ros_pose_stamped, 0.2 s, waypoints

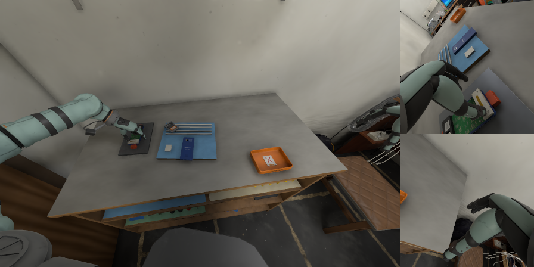R 460 -428 218, 0 0 -100, 100 0 0, 81, tips 13 -10 103, 18 89 104, 3 90 105. L 473 360 51, -1 0 -100, -24 97 0, 40, tips 13 -3 104, 12 -75 106, 5 -36 62. Base. Head 8 41. Camera 143 13 510, 65 11 -75, 15 -99 -2
right_pose: {position: {x: 0.4597, y: -0.4281, z: 0.2177}, orientation: {x: 0.707, y: 0.707, z: 0.001, w: 0.002}}
right_gripper: {position: 0.0806}
right_thumb: {thumb_x: 0.0126, thumb_y: -0.0103, thumb_z: 0.1033}
right_index: {index_x: 0.0178, index_y: 0.0890, index_z: 0.1043}
right_middle: {middle_x: 0.0034, middle_y: 0.0896, middle_z: 0.1053}
left_pose: {position: {x: 0.4734, y: 0.3601, z: 0.0507}, orientation: {x: 0.120, y: -0.993, z: 0.000, w: 0.006}}
left_gripper: {position: 0.0397}
left_thumb: {thumb_x: 0.0128, thumb_y: -0.0034, thumb_z: 0.1043}
left_index: {index_x: 0.0124, index_y: -0.0750, index_z: 0.1057}
left_middle: {middle_x: 0.0054, middle_y: -0.0364, middle_z: 0.0623}
base: {forward: 0.0000, left: 0.0000, turn_left: 0.000}
head: {pan: 0.148, tilt: 0.718}

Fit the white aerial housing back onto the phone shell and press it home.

right_pose: {position: {x: 0.4607, y: -0.4288, z: 0.2170}, orientation: {x: 0.707, y: 0.707, z: 0.000, w: -0.001}}
left_pose: {position: {x: 0.4772, y: 0.3466, z: 0.0507}, orientation: {x: 0.124, y: -0.992, z: -0.003, w: 0.003}}
left_gripper: {position: 0.0402}
left_thumb: {thumb_x: 0.0128, thumb_y: -0.0030, thumb_z: 0.1043}
left_index: {index_x: 0.0125, index_y: -0.0752, index_z: 0.1057}
left_middle: {middle_x: 0.0054, middle_y: -0.0371, middle_z: 0.0610}
base: {forward: 0.0000, left: -0.0005, turn_left: -0.001}
head: {pan: 0.138, tilt: 0.717}
